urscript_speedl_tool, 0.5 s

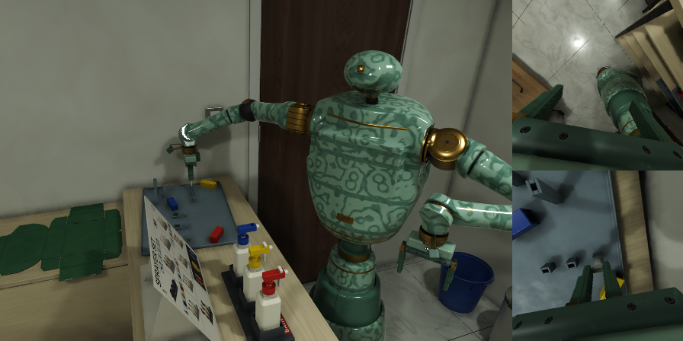R -286 768 1564, 0 100 0, -25 0 97, 18. L 468 703 827, 0 100 0, -82 0 58, 110. Base. Camera 1694, 1 42 91, 100 -1 0

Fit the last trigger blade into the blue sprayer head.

speedl(in_tool([0.000, 0.000, -0.067, 0.00, 0.00, 0.00]), a=5) # right
rq_move(255) # right
speedl(in_tool([0.000, 0.000, 0.000, 0.00, 0.00, 0.00]), a=5) # left
rq_move(0) # left
set_base([0.000, 0.000, 0.000])
